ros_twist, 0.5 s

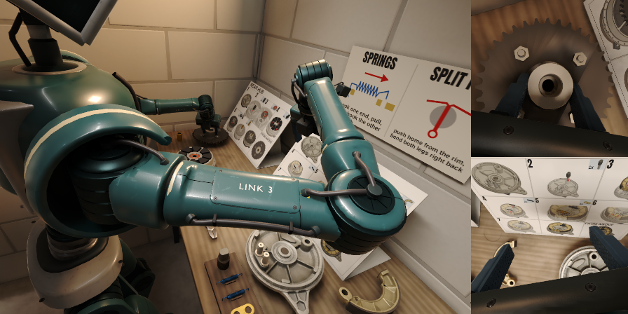R 537 -229 1154, 42 0 -91, 0 -100 0, 102. L 608 384 912, 36 33 -87, 67 -74 0, 53. Base. Camera 11 -512 1454, 55 64 -54, 78 -62 7

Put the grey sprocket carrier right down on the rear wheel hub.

right_twist: {linear: {x: 0.000, y: 0.000, z: 0.000}, angular: {x: 0.00, y: 0.00, z: 0.00}}
right_gripper: {position: 0.102}
left_twist: {linear: {x: -0.012, y: -0.009, z: 0.126}, angular: {x: -0.02, y: -0.01, z: -0.04}}
left_gripper: {position: 0.043}
cmd_vel: {linear: {x: 0.000, y: 0.000}, angular: {z: 0.000}}
